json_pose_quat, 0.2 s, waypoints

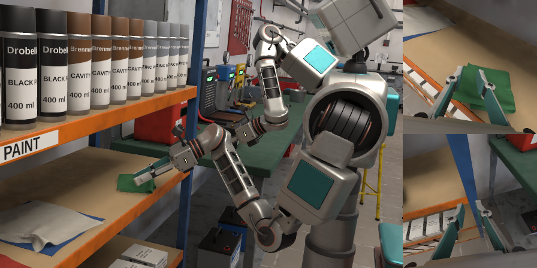R 483 -111 996, 81 -7 -59, -9 -100 0, 26. L 620 245 964, 76 41 -50, 48 -88 2, 32. Camera 71 1442 1424, 28 -93 -23, -95 -31 9
{"right": {"position": [0.483, -0.111, 0.996], "rotation": [0.020, 0.890, -0.038, 0.455], "gripper": 0.026}, "left": {"position": [0.620, 0.245, 0.964], "rotation": [0.116, -0.838, -0.221, -0.485], "gripper": 0.032}}

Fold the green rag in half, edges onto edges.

{"left": {"position": [0.622, 0.244, 0.939], "rotation": [0.107, -0.835, -0.230, -0.489]}}
